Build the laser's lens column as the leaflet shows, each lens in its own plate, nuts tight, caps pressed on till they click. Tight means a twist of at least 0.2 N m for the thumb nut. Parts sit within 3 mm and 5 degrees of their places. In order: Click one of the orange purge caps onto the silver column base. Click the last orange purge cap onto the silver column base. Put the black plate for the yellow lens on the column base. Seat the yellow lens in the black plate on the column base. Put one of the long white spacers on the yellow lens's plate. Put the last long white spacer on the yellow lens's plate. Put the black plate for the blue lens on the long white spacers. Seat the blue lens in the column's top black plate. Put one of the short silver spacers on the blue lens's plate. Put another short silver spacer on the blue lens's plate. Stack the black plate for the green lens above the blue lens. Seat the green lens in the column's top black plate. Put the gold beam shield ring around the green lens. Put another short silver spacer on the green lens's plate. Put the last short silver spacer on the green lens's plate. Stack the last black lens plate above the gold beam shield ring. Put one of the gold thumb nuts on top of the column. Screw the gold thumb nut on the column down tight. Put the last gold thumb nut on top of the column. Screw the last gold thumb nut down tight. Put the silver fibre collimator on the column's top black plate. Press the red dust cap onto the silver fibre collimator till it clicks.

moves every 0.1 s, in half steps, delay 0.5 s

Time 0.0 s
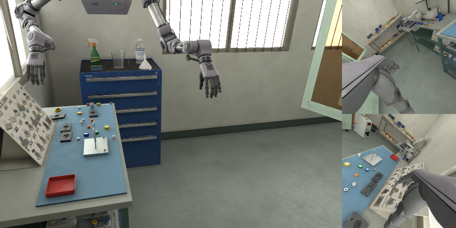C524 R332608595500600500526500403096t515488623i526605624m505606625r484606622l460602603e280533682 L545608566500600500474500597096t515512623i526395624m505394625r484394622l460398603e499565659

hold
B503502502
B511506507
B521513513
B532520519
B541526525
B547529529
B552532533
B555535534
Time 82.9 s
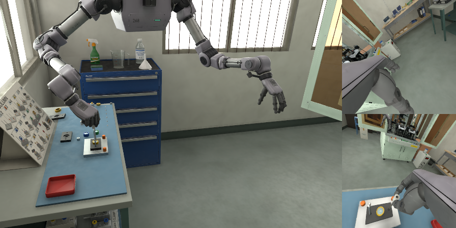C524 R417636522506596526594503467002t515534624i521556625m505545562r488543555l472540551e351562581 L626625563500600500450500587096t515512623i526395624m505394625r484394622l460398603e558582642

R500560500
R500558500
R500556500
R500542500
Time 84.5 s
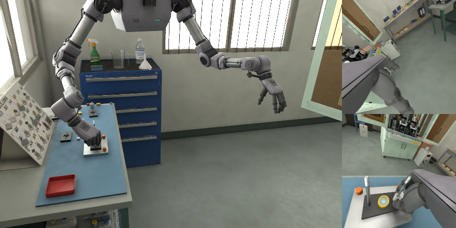C524 R417661522506596526594504467003t514533624i521558626m505545562r488543555l472540551e369580585 L626625563500600500450500587096t515512623i526395624m505394625r484394622l460398603e558582642

Rt501492500i501509500m500499506r500499505l500499504
Rt501495500m500500507r500499506l500499505
Rt500498500m500500506r500499505l500499505
Rm500500506r500499505l500499504
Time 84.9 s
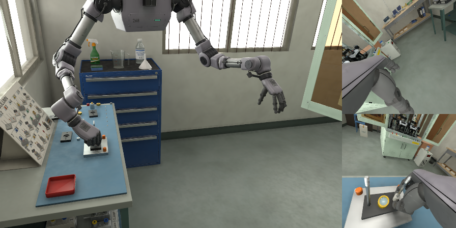C524 R417661522506596526594503467007t514530625i522560625m505545562r488543555l472540551e369580585 L626625564500600500450500587096t515512623i526395624m505394625r484394622l460398603e558582642

R500496500r500499504l500499504
R500474500m500500503r500499503
R500448500
R497428499
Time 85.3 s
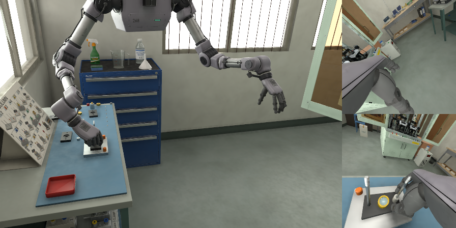C524 R417661522506596526594503467017t515524625i522568626m505544569r488541562l473539556e369580585 L626625564500600500450500587096t515512623i526395624m505394625r484394622l460398603e558582642

R497418499
R500416500
R498418504500498500500
R486430523503490501500
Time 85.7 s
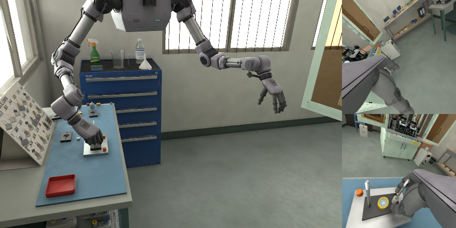C524 R417653522505596526594504467017t515524625i522568626m505544574r489540566l473538559e365577585 L626625564500600500450500587096t515512623i526395624m505394625r484394622l460398603e558582642

R470452547507482500500
R459482570509480499500
R449508581509482499500
R447520585506484499500
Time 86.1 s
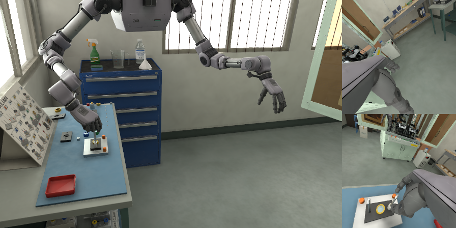C524 R416636522504597525595504468017t515524625i522568626m505544574r489540566l473538560e352563581 L626625563500600500450500587096t515512623i526395624m505394625r484394622l460398603e558582642

R447522585506482499500
R447526585507482500500
R449532584507482500500
R448536582506482501500
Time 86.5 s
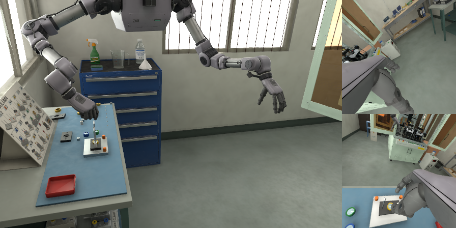C524 R407633538501595531598506481017t515524625i522568626m505544574r489540566l473538560e341541575 L626625564500600500450500587096t515512623i526395624m505394625r484394622l460398603e558582642

R449538584507480503500
R451542580507480503500
R451546580508480502500
R451548580507482503500
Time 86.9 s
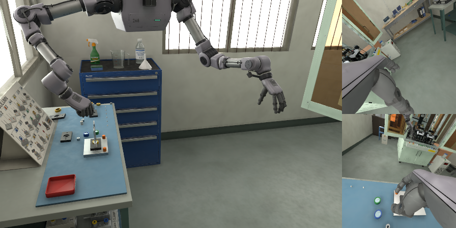C524 R397638553497594534600506493017t515524625i522568626m505544574r489540566l473538560e338530573 L626625563500600500450500587096t515512623i526395624m505394625r484394622l460398603e558582642

R455546575507482503500
R458542569506484501500
R467534553504486502500
R480518532
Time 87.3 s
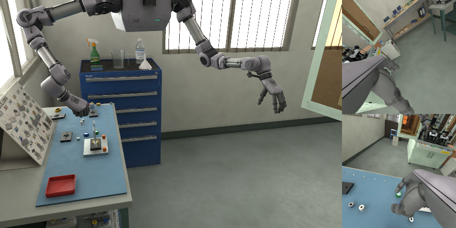C524 R386647571491592537600507507017t515524625i522568626m505544574r489540566l473538560e336537585 L626625563500600500450500587096t515512623i526395624m505394625r484394622l460398603e558582642

R495506510
R499500498
hold
hold
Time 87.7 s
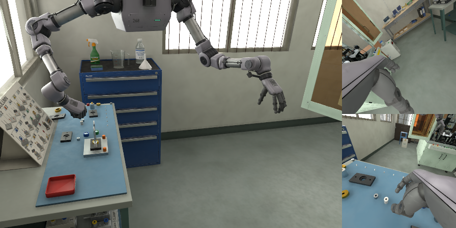C524 R377657586485591540598507520017t515524625i522568626m505544574r489540566l473538560e338546599 L626625564500600500450500587096t515512623i526395624m505394625r484394622l460398603e558582642

R509524511
R517546523502500499500
R518554524
R509546511
R502528503
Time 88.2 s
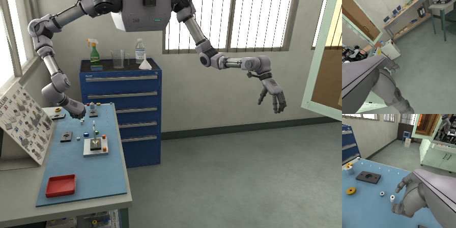C524 R377657587485591540598508520017t515524625i522568626m505544574r489540566l473538560e338546600 L626625564500600500450500587096t515512623i526395624m505394625r484394622l460398603e558582642

hold
hold
hold
Rt500503500i500499500
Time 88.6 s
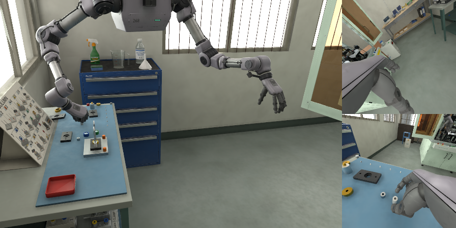C524 R379666591485590540598507520017t515524625i522568626m505544574r489540566l473538560e346559610 L626625564500600500450500587096t515512623i526395624m505394625r484394622l460398603e558582642

Rt500506500i500495500
Rt500506500
Rt500506500i500495500
Rt500505500i500495500
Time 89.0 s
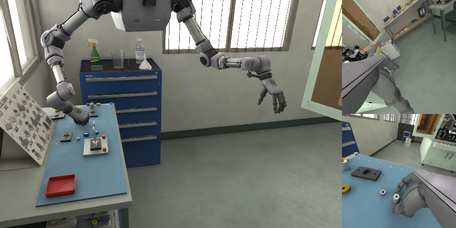C524 R379668591485590540598507520017t515524625i522568626m505544574r489540566l473538560e347561611 L626625563500600500450500587096t515512623i526395624m505394625r484394622l460398603e558582642

Rt500505500i500495500
Rt500505500i500495500
Rt500505500i500495500
Rt501504498i500496498
